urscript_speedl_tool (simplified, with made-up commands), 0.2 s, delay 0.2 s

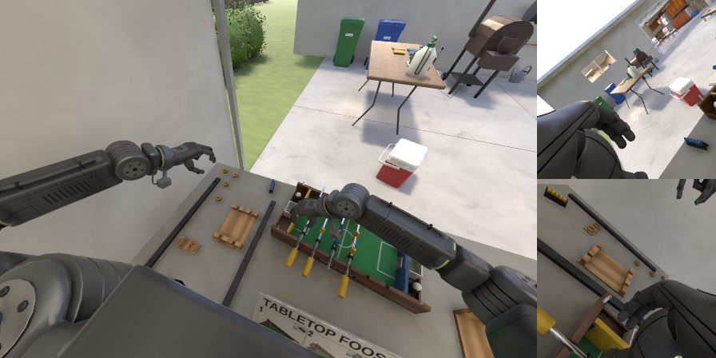R 112 536 283, 0 100 0, -88 0 47, 30, tips 12 18 105, 20 61 106, 5 61 105, -8 34 56, -18 33 50. L -193 391 404, 27 91 30, -60 41 -68, 35, tips 13 -16 104, 20 -63 106, 5 -63 105, -8 -33 56, -18 -33 50. Base. Camera 681, 0 75 66, 100 0 0

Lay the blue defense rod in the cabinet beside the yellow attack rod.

right: speedl(in_tool([0.000, -0.004, 0.000, 0.00, 0.00, 0.00]), a=5)
right: rq_move(160)
right: set_thumb([0.000, 0.000, 0.000])
right: set_index([0.000, 0.000, 0.000])
right: set_middle([0.000, 0.000, 0.000])
right: set_ring([0.000, 0.000, 0.000])
right: set_little([0.000, 0.000, 0.000])
left: speedl(in_tool([0.003, -0.001, -0.002, 0.00, 0.00, 0.00]), a=5)
left: rq_move(145)
left: set_thumb([0.000, 0.000, 0.000])
left: set_index([0.000, 0.000, 0.000])
left: set_middle([0.000, 0.000, 0.000])
left: set_ring([0.000, 0.000, 0.000])
left: set_little([0.000, 0.000, 0.000])
set_base([0.000, 0.022, 0.00])
